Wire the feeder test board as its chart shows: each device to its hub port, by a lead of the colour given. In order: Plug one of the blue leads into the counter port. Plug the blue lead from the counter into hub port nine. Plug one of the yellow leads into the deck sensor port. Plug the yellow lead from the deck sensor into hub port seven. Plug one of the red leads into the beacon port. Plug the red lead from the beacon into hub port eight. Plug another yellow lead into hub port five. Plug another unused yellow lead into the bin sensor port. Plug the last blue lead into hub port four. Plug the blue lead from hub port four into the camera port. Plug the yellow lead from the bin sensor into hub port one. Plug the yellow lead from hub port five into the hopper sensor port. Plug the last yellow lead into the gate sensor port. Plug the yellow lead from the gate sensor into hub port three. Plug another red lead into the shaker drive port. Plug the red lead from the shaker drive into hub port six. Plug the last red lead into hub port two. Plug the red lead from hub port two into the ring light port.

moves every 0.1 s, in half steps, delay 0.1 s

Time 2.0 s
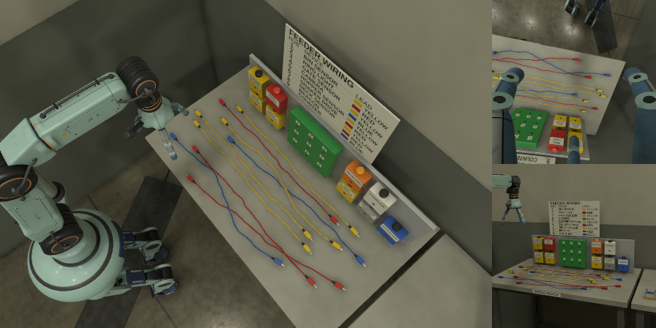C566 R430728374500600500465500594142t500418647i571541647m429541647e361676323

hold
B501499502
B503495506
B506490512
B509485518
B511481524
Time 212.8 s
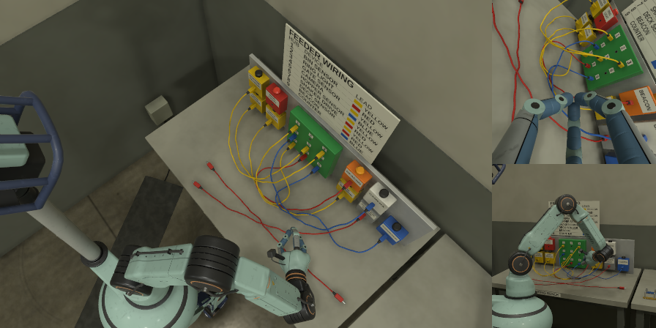C566 R520792315498542591592466517003t500490647i508505646m492505646e471698278

R420474524498460496500
R420476526496460495500
R421480529497460493500
R423484533499460494500
R424488539499460494500
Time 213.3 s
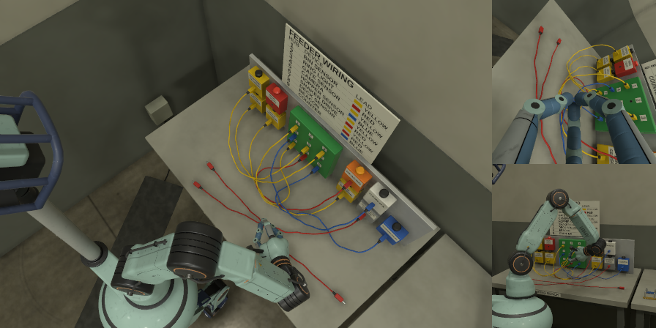C566 R497786321470546584579462549003t500490647i509505647m492505647e462691284

R430494545499462494500
R432500548501462496500
R436506549502462494500
R439514553502462494500
R438520557502464494500
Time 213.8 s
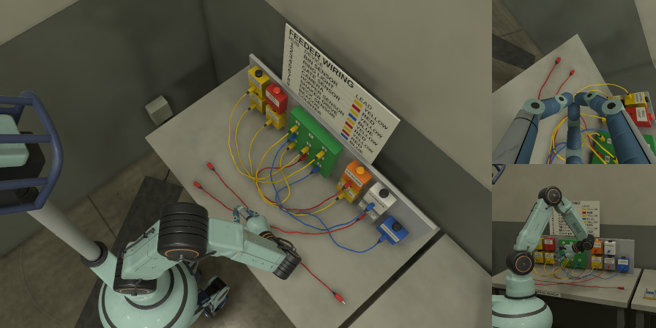C566 R477785332445548569555459573003t500490647i509505647m492505647e457688293

R438528565501472496500
R438534572499482497500
R440542576
R447550573501498498500
R453554572
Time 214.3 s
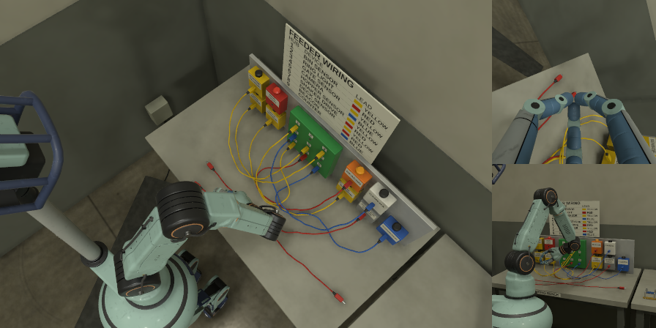C566 R460794350433550555536457583003t500490647i509505647m492505647e456689305

R457558572500502500500
R462556564
R468552556
R476540539
R485528523
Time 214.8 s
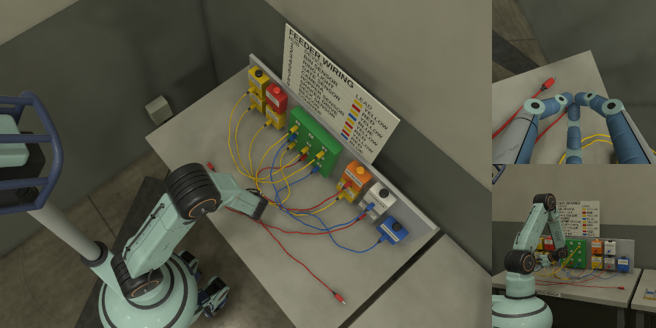C566 R449808368433550555535457583003t500490647i509505647m492505647e459697319

R493514510
hold
hold
hold
hold
R489504498t500489500i510506500m490506500
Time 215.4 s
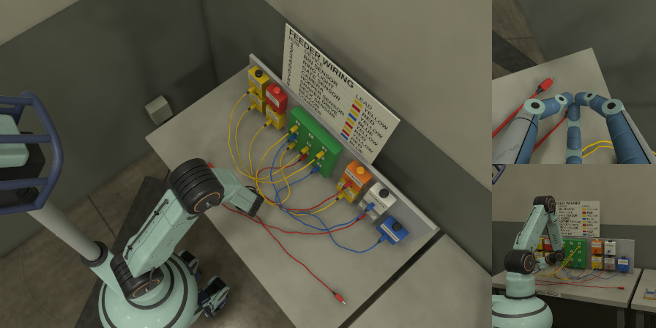C566 R447812371433550555536457583003t500490647i509505647m492505647e460700322

R476512496t500486500i512507500m487507500
R466524494
R459538492
R467550495500498500500
R480558501i501501500m499501500
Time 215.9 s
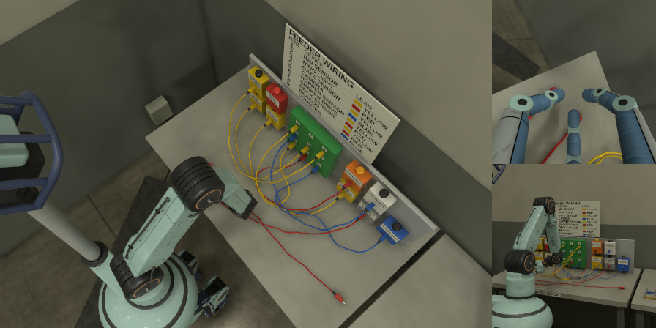C566 R440817370433550555536457583030t500476647i520511647m480511646e461702324

R491550503
R496536502t500504500i497498500m503498500
R500522500t500506498i493496498m507496498
R500512500t500505500i496498500m504498500
R500506500t500504500i496498500m504498500
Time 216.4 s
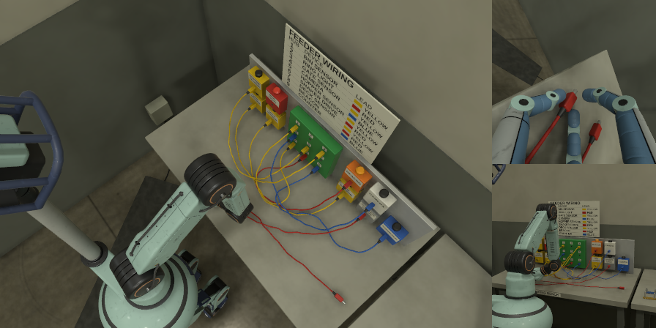C566 R437828370433550555535456583025t500480647i518510646m482510646e467711330

R500504500t500506498i493496497m507496497
Rt500514493i483490490m517490490
Rt500521488i475486482m525485482
Rt500515492i486492491m516487489
R500496500t500512494i491495495m514487491
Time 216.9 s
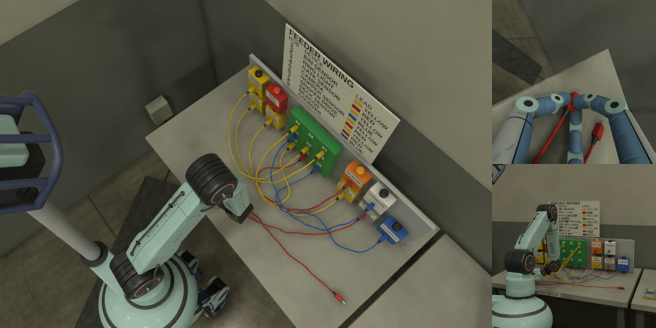C566 R437829370433550555535457583007t500487645i505504641m489509644e467712330

R500492500t500513493i491494494m516486489
R500480500t500512494i492495496m515486490
R498468499i493495495
R498458499
R500454500
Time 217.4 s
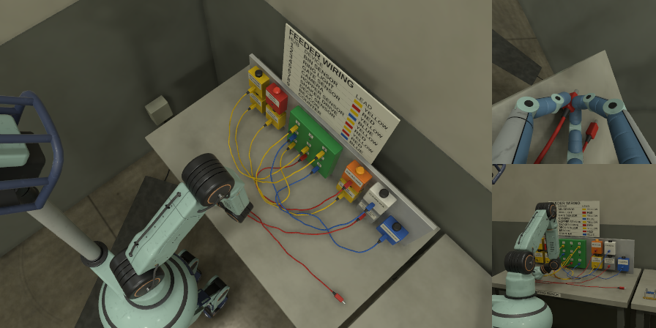C566 R437825370433550555535457583006t500486645i505503641m489509645e465708329

R500458500
R500468500t500513493i492496495m514486489
R500482500
hold
Rm514485489
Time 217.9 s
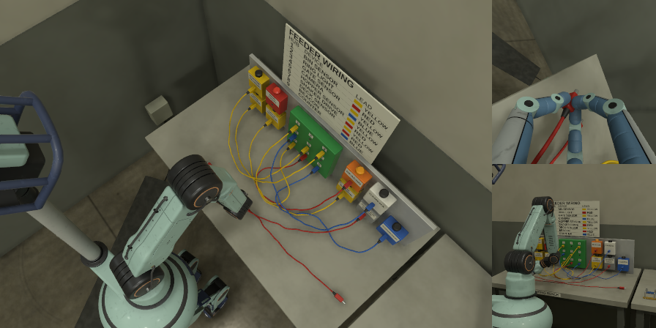C566 R437816370433550555535457583006t500486645i505503641m489509645e459700324

hold
R503498499
R508486498
R514474497500502500500i493496495m513484489
R526466493498510503500
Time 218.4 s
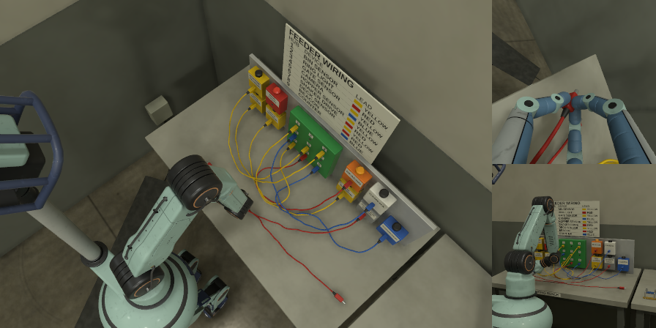C566 R438815370433550555535456583006t500486645i504502641m489508645e459700324

R535462490497520505500
R542462487498528506500
R545462487497534508500
R550464485496536509500
R553464485497536508500
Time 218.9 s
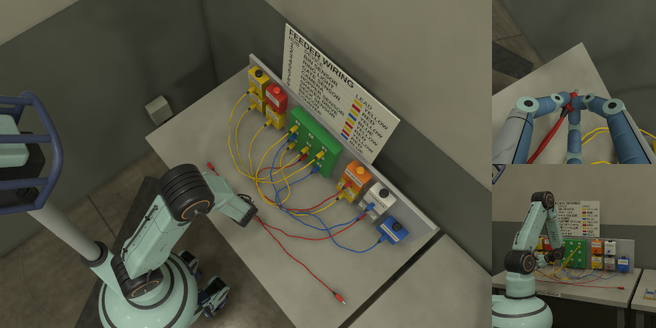C566 R448805368443549566553460575006t500486645i504502641m488508645e455693315

R555466486497534508500
R559468486499536509500t499514492i494497496m513483489
R560472485499536509500
R560474482499536509500
R563476481499536509500
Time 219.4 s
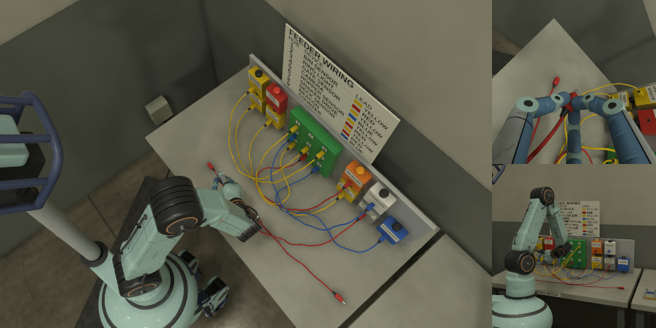C566 R464796364464547581578467554006t500485645i504502641m488507645e451687306

R566480484501536510500
R567482486502536508500t499515492i495497497
R567484486502534508500t499516491i494497496m515483487
R565488485502534508500t499516491
R565492485503536507500t499516491
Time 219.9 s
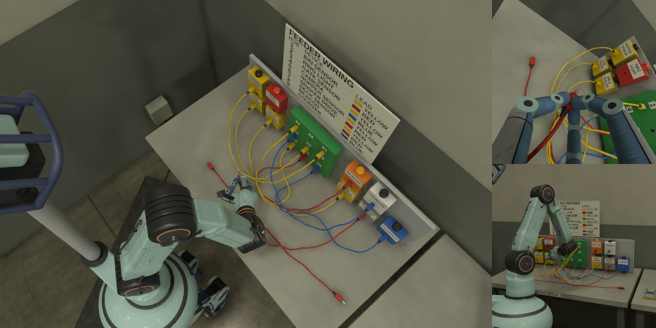C566 R482790360488544589594475525006t500485645i504502641m488507645e450685300

R567498486503538507500t499518490i492495495m517481485
R568502485504538508500t499516491i495497496m515482487
R567504486504536508500t499519490i493496495m517481485
R566506491504536508500t499521488i490494493m520480483
R564508494506536506500t499522487i489494492m521479481
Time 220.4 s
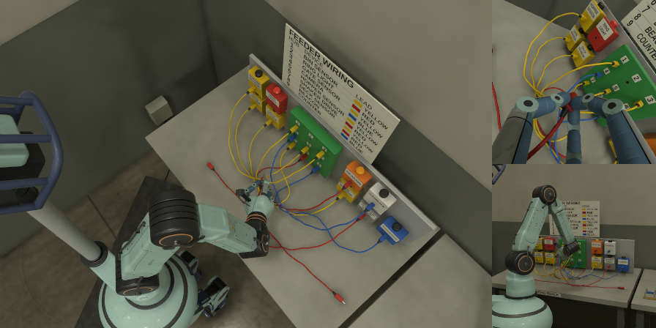C566 R501789356515541590598482492006t500485645i504502640m488507645e452686299

R564512497506536506500t499522487i490494492
R563516503506536506500t499522487
R563516510507536504500t499522487i490494493
R561518516507538504500
R560520525507536504500
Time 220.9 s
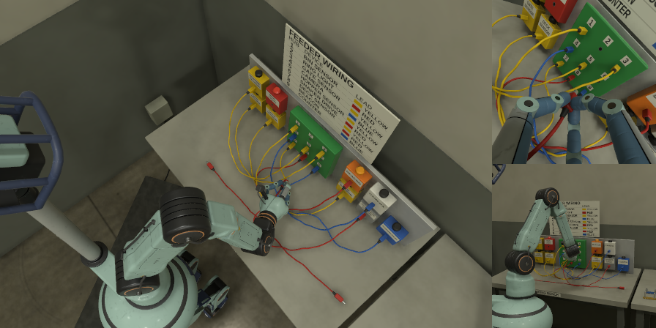C566 R519793356541538583591490460005t500486645i503502640m488507645e458690302

R559522537506532502500
R563524546506528502500
R557522555503518502500t499522486i492495493m521478480
R550518559t499522486
R535512549t500521488i485492488m525485481
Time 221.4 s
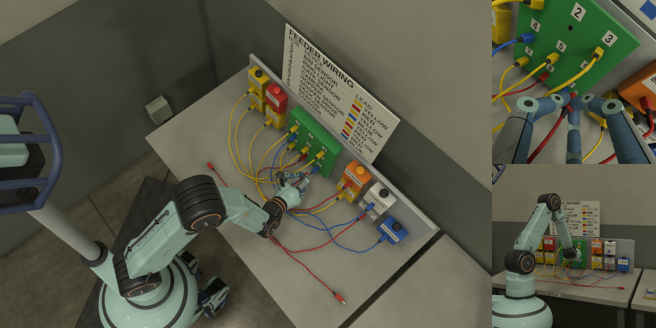C566 R538799367560536571577496437005t500486645i503502640m488507645e465699313

R520508535
R509502518t500518490i488493491m523486484
Rt500514493i492495495m517488489
hold
hold
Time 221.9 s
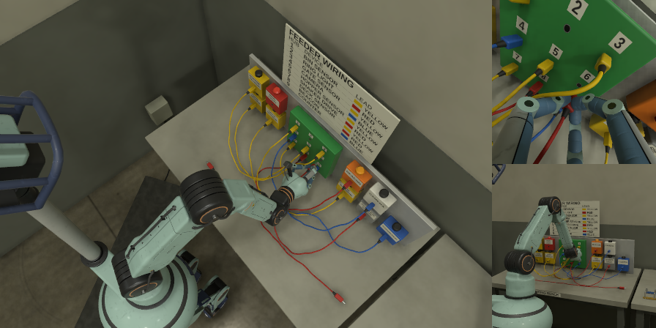C566 R542800373561536571577495437005t500486645i503502641m489509645e466701315

R502500501
R509500508500504500500
R516500515500506500500
R514502514
R510502507498502499500
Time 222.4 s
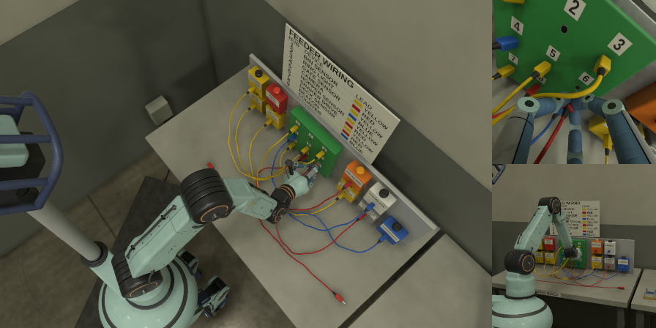C566 R544800375562535570576495435005t500486645i503502641m489509645e466701316

R507500504
R506498506
R506500506
R507502504
Rt500517491i489493492m520486486
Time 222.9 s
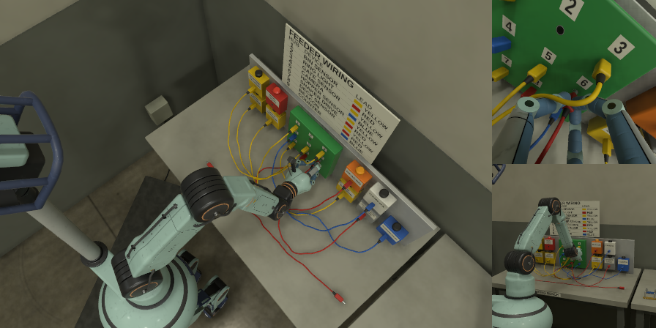C566 R545800376563536569575494434005t500486645i503502641m489509645e466702317

R503500502t500519490i487492490m523485484
Rt500521488i484491487m525483481
hold
hold
R505502503
R507502507
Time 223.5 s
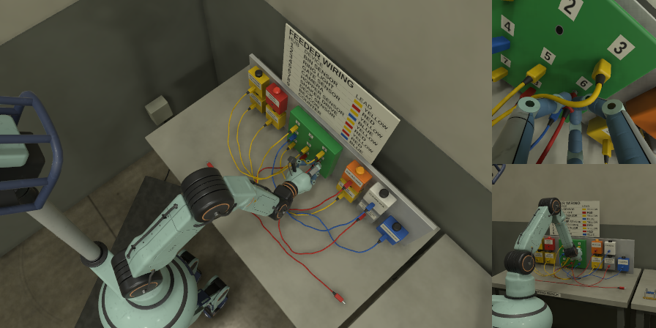C566 R546800377563535569575495434005t500487645i503502641m489509645e467702317

R511502509
R511502509
R511502512
R514502514
hold
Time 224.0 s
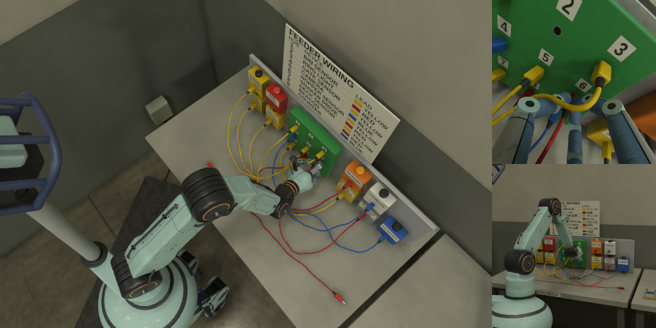C566 R547800378563536569575495434005t500487645i503502640m489509645e467703318

R511502509
R506502506
R502500501
R498500499
R497500498
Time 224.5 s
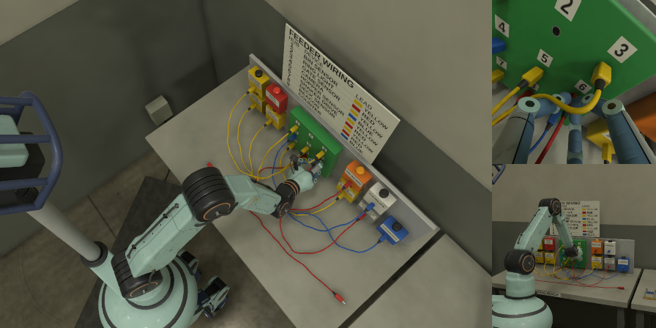C566 R547800378563536569575495434005t500487645i503502641m489509645e467703318

hold
Rt500515493i491494494m518487488
Rt500516491i489493492m520486486
Rt500515492i491494494m518487488
Rt500516492i490493493m520486487
Rt500513493i492495495m517487489
Rt500505497i502500500m507493495
Rt500495500i512506504m497499500
Rt500493501i514508505m494501501
Rt500493501i513507505m493501501
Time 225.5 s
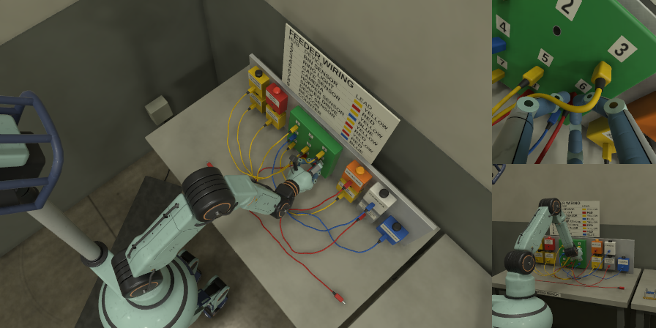C566 R547800378563536569575495434013t500484646i509505643m487510646e467703318

Rt500495501i506504503m494500501
Rt500497500i502501501m498500500
hold
R493498493m501500500
R481494485
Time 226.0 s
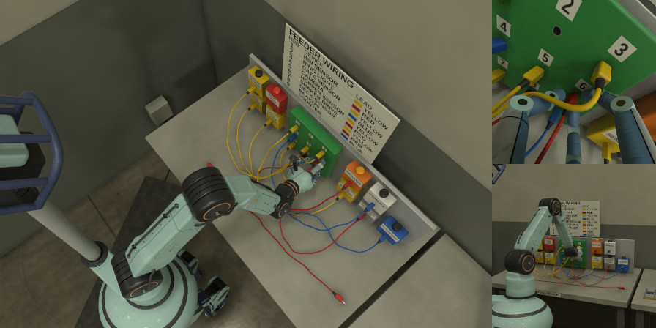C566 R547800378563536569575495434027t500478647i518510647m482510647e467703318

R468490472
R457486457500502500500i502501500m499501500
R450474441498510499500t500498500i503502500m497502500
R449464425494518498500
R455458420489524498500t500499500
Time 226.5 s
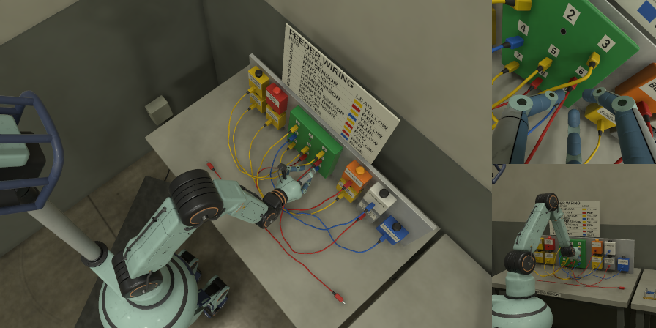C566 R536796366566536566572493431030t500476647i520511647m480511647e461696313

R464456416488528497500
R477458415488530497500
R486458412487530498500
R495458410487530501500
R503460408487530501500
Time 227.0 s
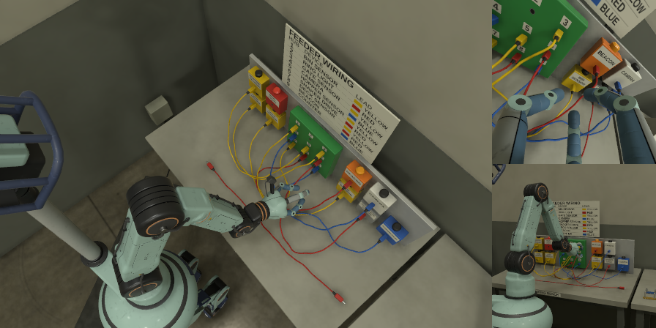C566 R529784342581540543552484416032t500476647i521512647m479512647e442683304

R511466404487532501500
R516478403487530501500
R519490402487530501500
R523498400487532501500
R524512406486532503500
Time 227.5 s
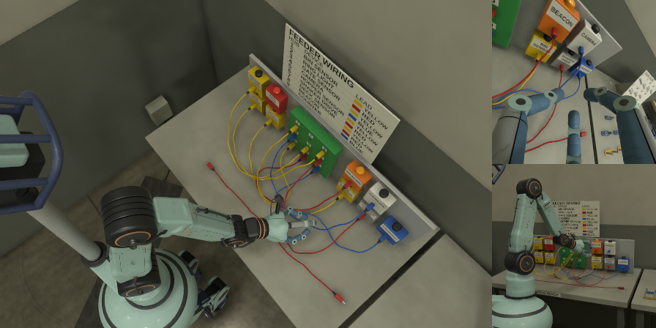C566 R533778315588544515528474408032t500476647i521512647m479512647e431677297

R525524408488532504500
R524536410488532504500
R520544415487530506500
R521554418488530507500
R522564419488532507500
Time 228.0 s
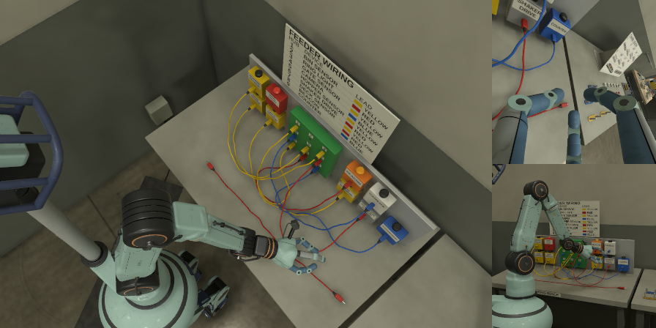C566 R539787291587548486504465407032t500476647i521512647m479512647e440680297

R525568423489530505500
R527572427489530505500
R527570441492522504500
R524566453
R520554466
